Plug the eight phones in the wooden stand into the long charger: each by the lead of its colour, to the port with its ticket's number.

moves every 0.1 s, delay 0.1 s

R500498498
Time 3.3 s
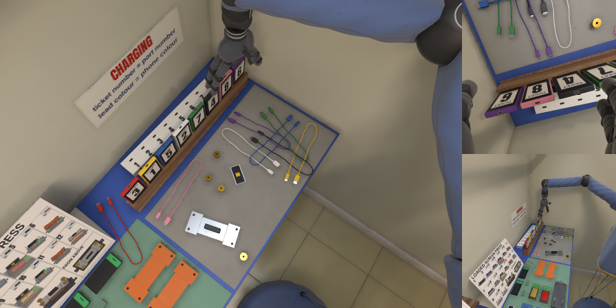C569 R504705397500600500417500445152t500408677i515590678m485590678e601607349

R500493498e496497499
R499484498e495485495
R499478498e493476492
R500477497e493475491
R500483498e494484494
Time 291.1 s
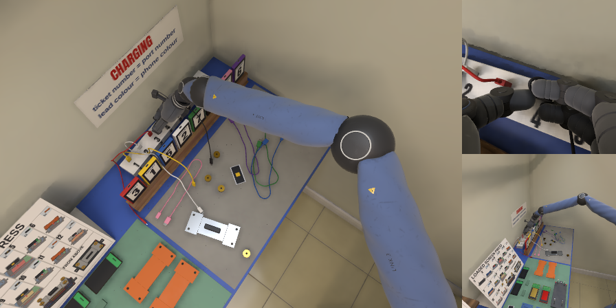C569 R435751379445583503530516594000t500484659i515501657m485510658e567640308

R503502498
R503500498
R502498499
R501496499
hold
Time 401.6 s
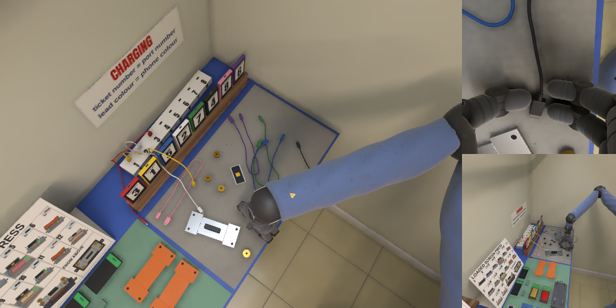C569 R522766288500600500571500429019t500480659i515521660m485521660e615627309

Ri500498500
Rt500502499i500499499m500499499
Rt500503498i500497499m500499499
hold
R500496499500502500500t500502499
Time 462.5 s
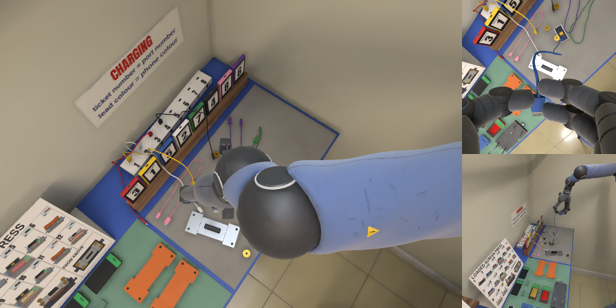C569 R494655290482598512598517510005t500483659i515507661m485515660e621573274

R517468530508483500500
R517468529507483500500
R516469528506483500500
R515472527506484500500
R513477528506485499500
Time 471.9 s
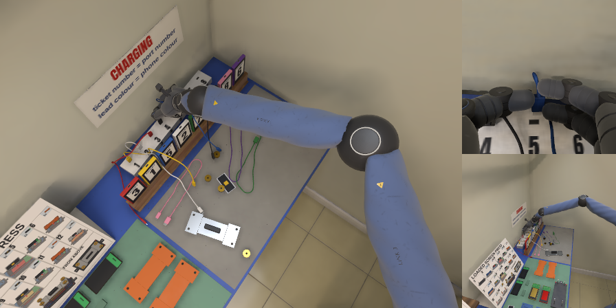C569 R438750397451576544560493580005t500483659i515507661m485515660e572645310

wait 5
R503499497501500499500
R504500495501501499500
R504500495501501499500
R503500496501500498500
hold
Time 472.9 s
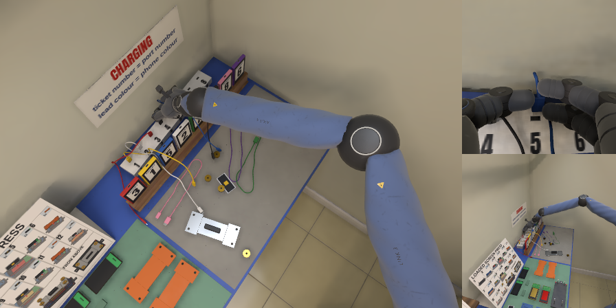C569 R439750396453576545561491579005t500483659i515507661m485515660e572645310

R502499498
hold
hold
hold
hold
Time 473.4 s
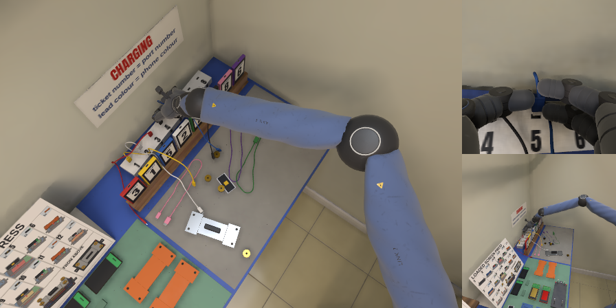C569 R439750395454576545561490579005t500483659i515507661m485515660e572645310

hold
R502499498
hold
R501500498
R501501498
R502502498
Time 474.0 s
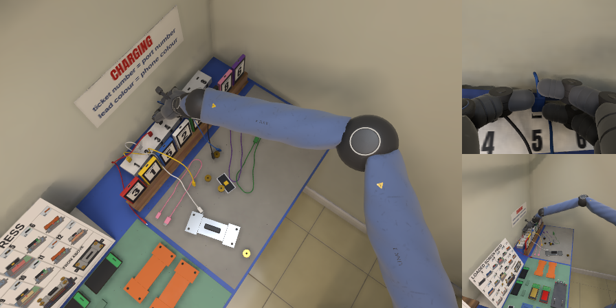C569 R439751395454577545561491579005t500483659i515507661m485515660e572645310

R503502499
R503502498
R504502498
R505501498499498501500
R506500497497495502500
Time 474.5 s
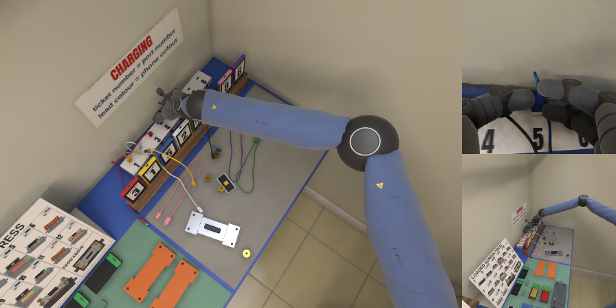C569 R440752395453577543560492579005t500483659i515507661m485515660e573645310

R505499498496493502500
R505499498496493501500
R505499498496493502500
R504498497495493502500
R505498498494494502500
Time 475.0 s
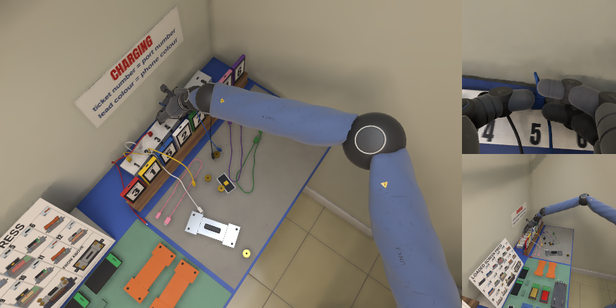C569 R441751394446578531551501586005t500483659i515507661m485515660e575643310

R504499498494495502500
R503499498
hold
hold
hold
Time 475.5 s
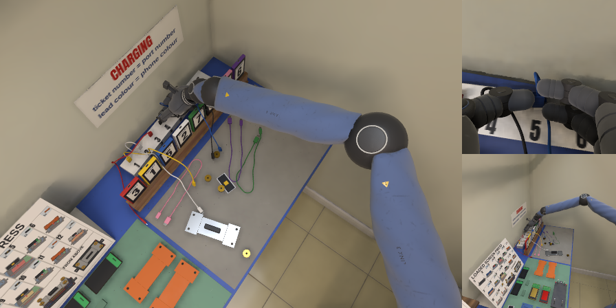C569 R441751394444579525547506588005t500483659i515507660m485515660e576643310

hold
hold
hold
hold
hold
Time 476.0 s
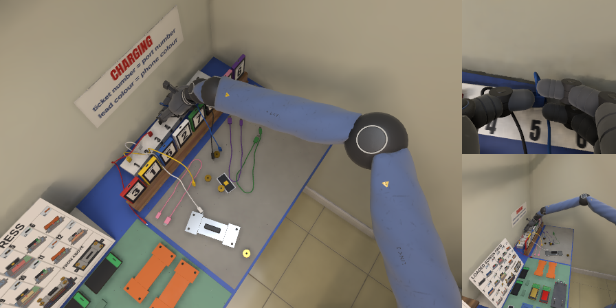C569 R441751394444579525547506588005t500483659i515507660m485515660e576643310

R502501498
R502502498
R503503498
hold
R504504497
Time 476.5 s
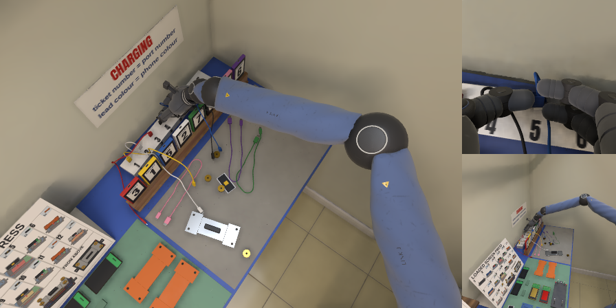C569 R441751394443579525547506588005t500483659i515507660m485515660e576643310

R504504496
R504503496
Rt500504498i500496499m500499499
R502501498499499501500
R502499499498499502500
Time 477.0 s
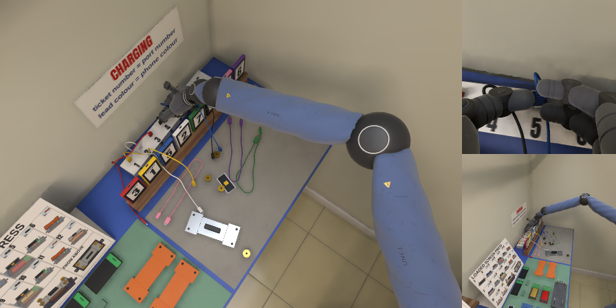C569 R442751393443578524547507588004t500483659i515507660m485512659e576643310

R501499500496499503500
R501498501496499503500
R500498501497499502500
R501498500
Rt500504498i500495498m500499500
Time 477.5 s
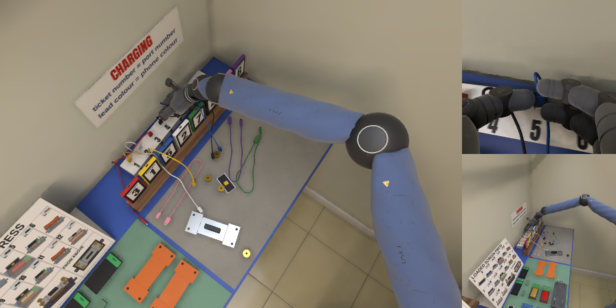C569 R441751394440578519545514588004t500484659i515507661m485513659e577645311

Rt500505498
hold
R501498499501501500500i500495497m500499500
R501498499502505499500i500494497
R501497498503510498500m500499500e496509501
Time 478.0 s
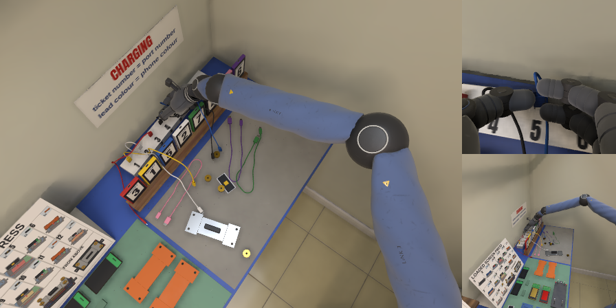C569 R441751394441578522548512587003t500484659i515507661m485512659e577644311

R500497498503513498500t500506498
R500497498503512498500t500506497m500499500
R500497498503507499500
R501497499502503500500m500499500
hold
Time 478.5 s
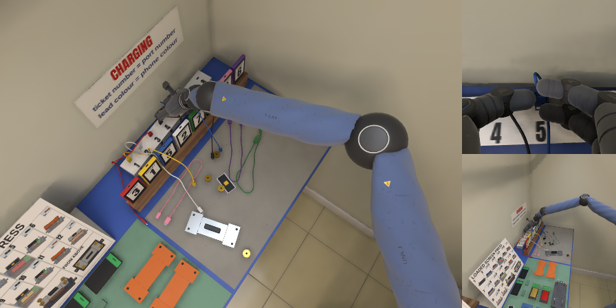C569 R441751394448578534562507578002t500485659i515507662m485511659e576644311

hold
hold
hold
R501499499
R501500499500500500500t500504498i500495497m500501500
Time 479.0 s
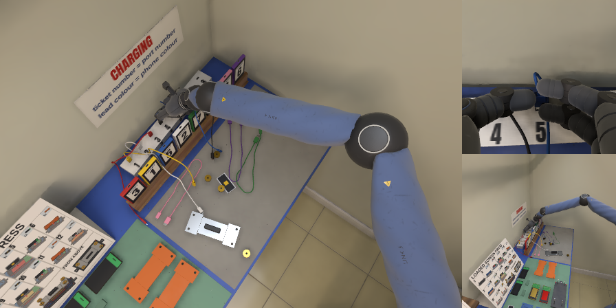C569 R441751394448578534562507578001t500485659i515507662m485511659e576644311

R502501498t500503499i500495498
R502501498
R502502499t500504498i500495497
R503503499t500505498i500495497m500499500
Ri500494497
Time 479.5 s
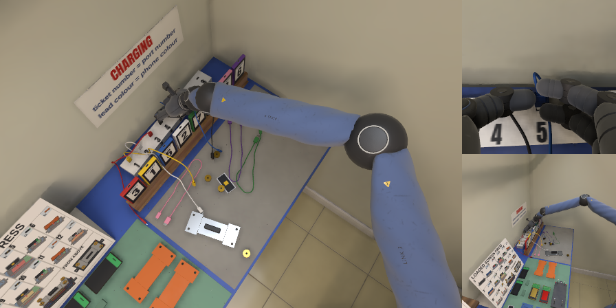C569 R441751394447578534562508578002t500484659i515506661m485512659e576644311

Ri500495497
hold
Ri500494497
hold
R504502499499499500500i500495497
R505501498497497500500
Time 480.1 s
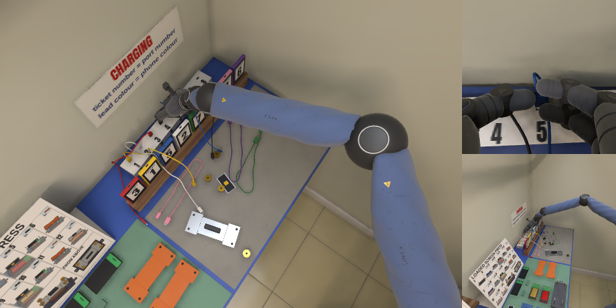C569 R441751394447578534562508578002t500484659i515506661m485511659e576644311

R506501498496497500500
R506501499496497500500
R506501499497497499500
R506501498497497499500
R506501498
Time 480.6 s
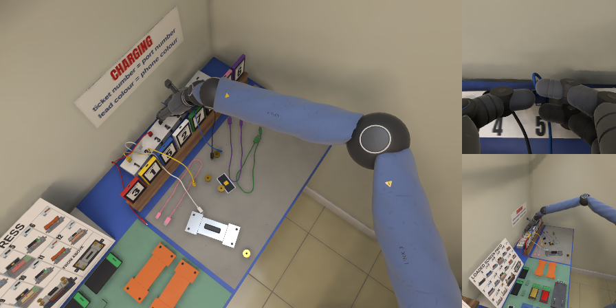C569 R443751393446580526558513581002t500484660i515506660m485511659e577644311

R506501498498498499500
R505502498498497499500
R504503498498498498500t500507496i500495498m500499500
R504504498498499497500
R504504498498499496500
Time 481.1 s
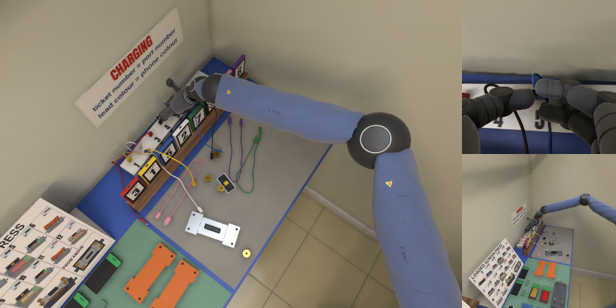C569 R444751392447582521555515582002t500483660i515505660m485510659e576644311

R504505498498499497500
R504505499498500498500
R504505499499500498500
R503505499
R502505499
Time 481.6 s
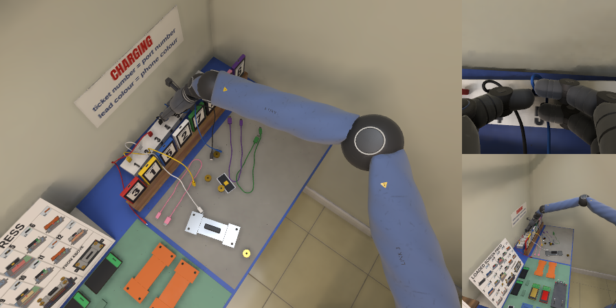C569 R445752392449584518555515582002t500483660i515504659m485510659e574646311

R502505499
hold
hold
hold
R502502499t500506496i500498499m500501500
R502500499t500499499i500508501m500507501
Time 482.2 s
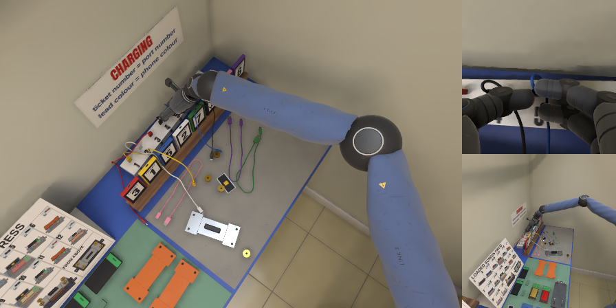C569 R445752392450584518555515582002t500483660i515504659m485510659e574646311

R501499499t500492499i500515501m500514501
R502499498t500489500i500520501m500515501
R503497497500500499500i500516501m500511501
R505495496499500498500m500507500
R507493495498500497500t500498499m500505500
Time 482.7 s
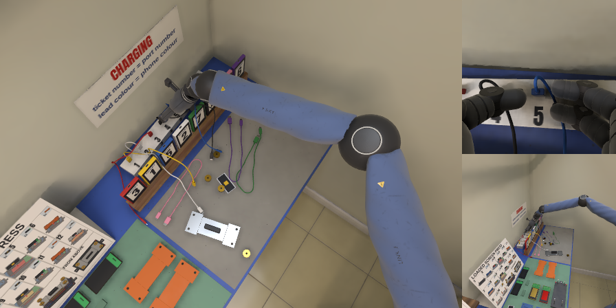C569 R445752392451586517555515582030t500473660i515525660m485526660e573645310

R509491493497499496500t500500499i500501500
R511487493497499496500e489491496
R511483493497500497500e491486495
R511479495498500498500m500500501e495488496
R510478497m500498500e498493498
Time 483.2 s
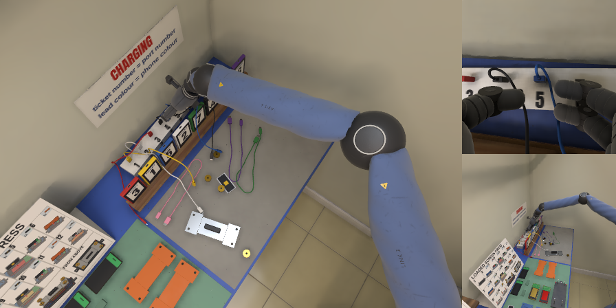C569 R450746389456589513556515581033t500473659i515526660m485529660e573637308

R508482499e498497499
R505488499500500499500m500498500e495502499
R503494499
R502497498m500499500
hold
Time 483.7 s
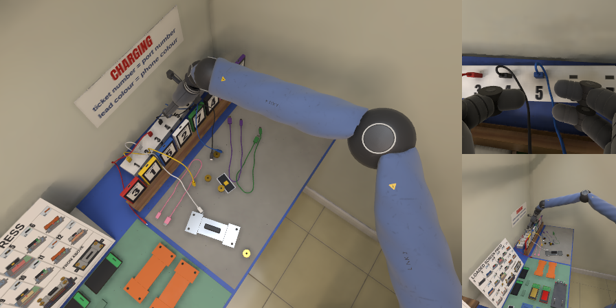C569 R452741389457590513556515581031t500473659i515526660m485527660e574634308

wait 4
R501497498
hold
hold
R502498498
hold
R502494498t500491500i500508500m500508500
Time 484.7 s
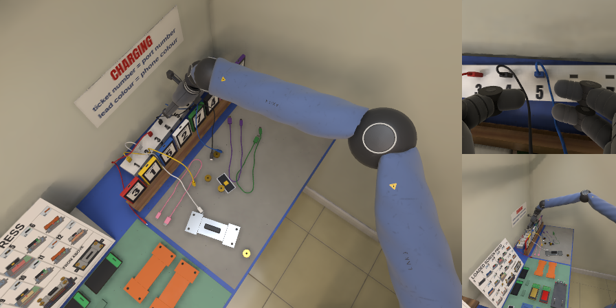C569 R452741389457590513556515581031t500473659i515526660m485527660e574634308

R502488497501500499500t500490502i500509502m500509502
R503478496502500497500
R504468494504501496500t500497501i500504501
R505458491505501496500
R506452486505501496500
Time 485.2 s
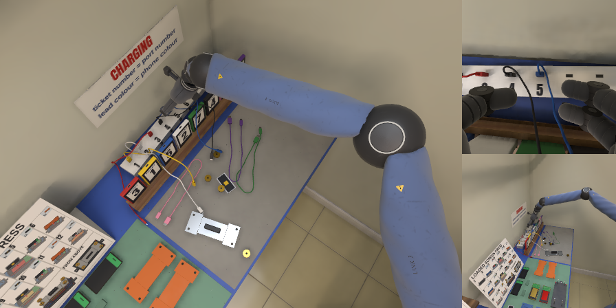C569 R453729387462591518557508581050t500463660i515535662m485535662e574623304

R507449482504501497500e502470488
R506448477504501498500e506470488
R505453468503501499500e509471488
R502461457502501499500e511474489
R499470448502500500500
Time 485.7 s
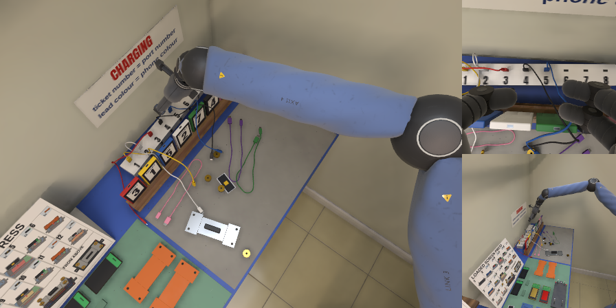C569 R455704372465590525559500580050t500463660i515536662m485535662e582603297

R496476443
R496482449500500501500
R498487463500500501500
R499493479
R500496492
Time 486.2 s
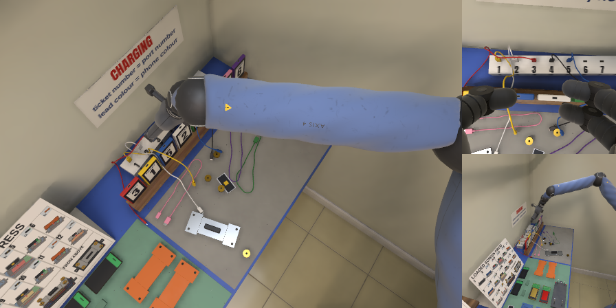C569 R453696351464589528560499580050t500463660i515536662m485535662e588595292

hold
hold
hold
R496497498501494497500t500509498i500492498m500492498
R491497497503487494500t500512498i500488498m500489498e477502497
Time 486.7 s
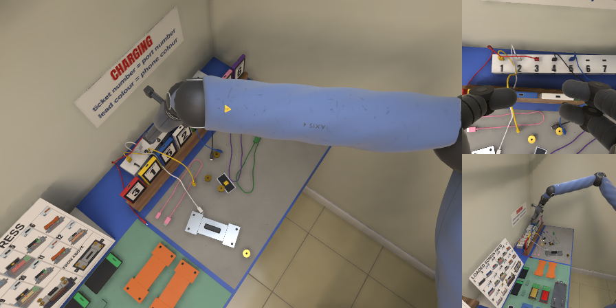C569 R452696350464590526556498583047t500465660i515534662m485534662e586594292

R485498497504481491500e469503496
R482498497505477490500t500512500i500488500m500488500e461500491
R481497497505475489500t500510500i500489500m500489500e455494484
R481497497504475489500i500495500m500495500e454495482
R481497497504475490500t500495499m500499499
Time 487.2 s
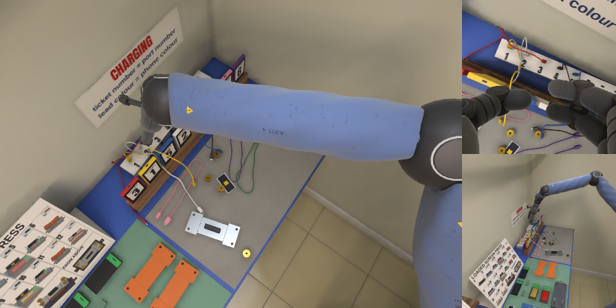C569 R442696349472594520516484597013t500482659i515517660m485518660e567590284

R482498497503475491500t500498498i500496498m500496498
R483501499503476492500t500502500i500497500m500497500e450493470
R484505500503477493500t500503499i500497499m500497499e446491463
R485508500503478493500t500500501i500500501m500500501e446496464
R487510501502478494500t500501500i500499500m500499500e449506471
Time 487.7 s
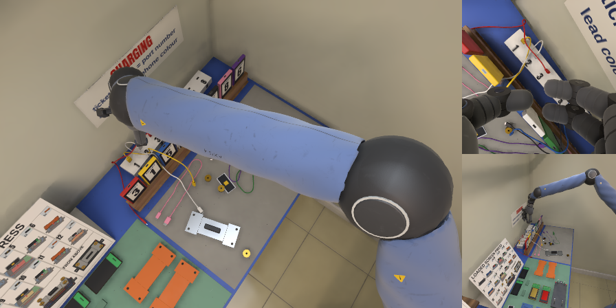C569 R432699349481597515470480593011t500481658i515515660m485515659e541584267

R487517504502476494500t500505499i500496499m500496499e450517477
R487524505502474494500t500501500i500499500m500499500e451529485
R486529506501473495500t500500501i500501500m500501500e453538492
R486532506501474495500m500502501e457545499
R488535505501476496500t500500501e463550506
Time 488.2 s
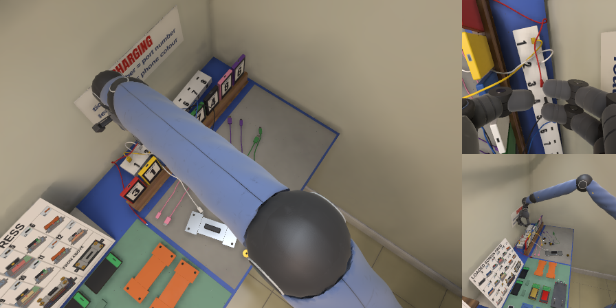C569 R424713352488599510428484568009t500483658i515514660m485514660e516597256

R493537504500483498500e472548507
R498538503500491500500e478544509
R501535501e483538508
R502534499e486535508
R502526498
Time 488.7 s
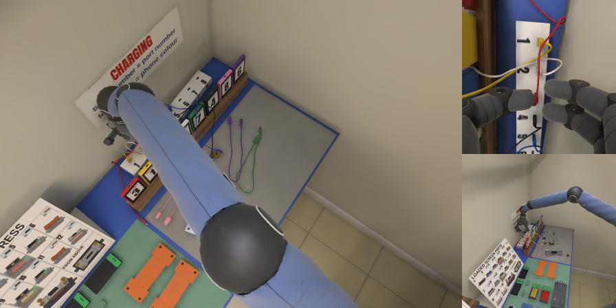C569 R421733353489599508417486555009t500483659i515515660m485515660e504614256

R501516499
R501506499
R502501499
hold
hold
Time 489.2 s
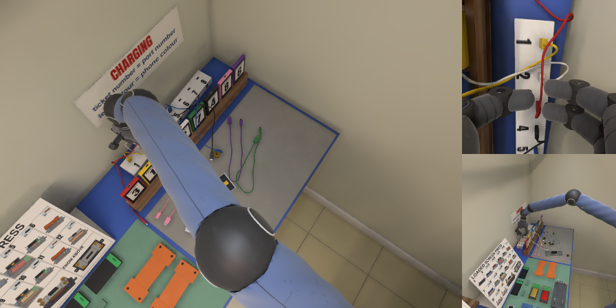C569 R422738353489599508418486555009t500483659i515515660m485515660e503616257

hold
hold
R501502499
R501507498
R500514498
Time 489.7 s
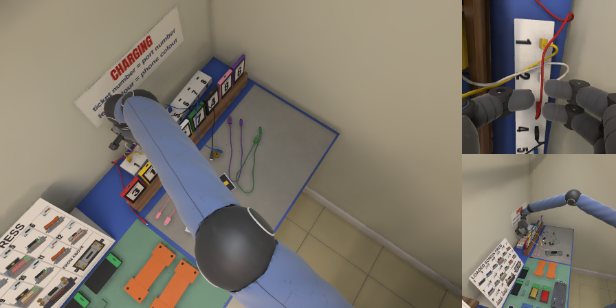C569 R421740353489599508418486555009t500483659i515515660m485515660e503618257

R500518497
R500519497
R500515498
R501511498
R502507498
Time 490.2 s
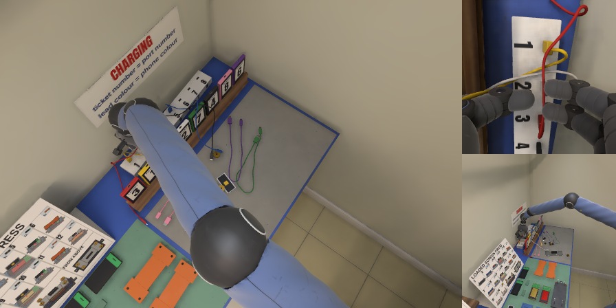C569 R421750352489599508418486555009t500483659i515515660m485515660e500623258

R501504498
R501502499m500501500
R501502500i500501501
R502503500
R502503500
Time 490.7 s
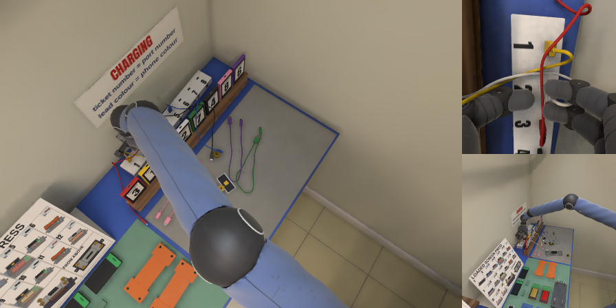C569 R421752353489599508418486555010t500483659i515515660m485515660e500625258

R502503500
R502503500
R503504500
R503505500
hold
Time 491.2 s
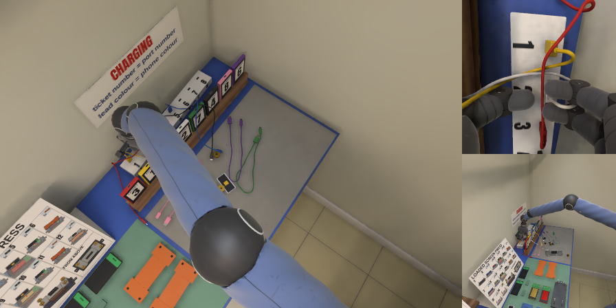C569 R421753353488599509418485555009t500483659i515515659m485515659e500626258

Rm500501502
hold
hold
R502504500i500501503
Ri500502503
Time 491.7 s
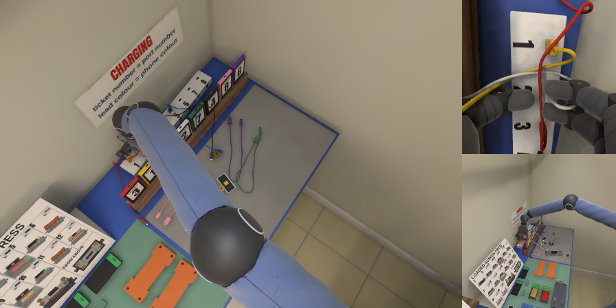C569 R421753353488599509418485555009t500483659i515514659m485514659e500626259

R503505499m500502502
R503505499m500502503
Ri500503504
Rm500503503
hold
